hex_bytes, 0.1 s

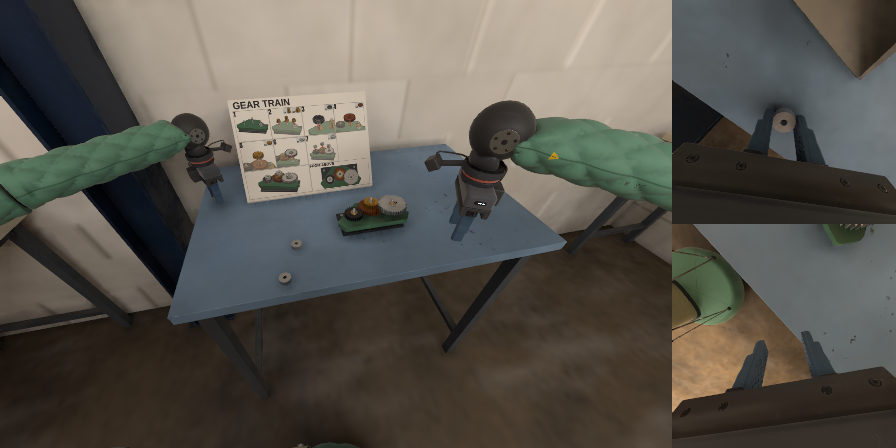R 260 365 386, 0 100 0, 26 0 96, 44. L -377 466 632, 0 100 0, 68 0 -74, 26. Camera 487, 0 68 73, 100 0 0

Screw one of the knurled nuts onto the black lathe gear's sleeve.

8008008008008008009A081581B7337F98007E5FE3
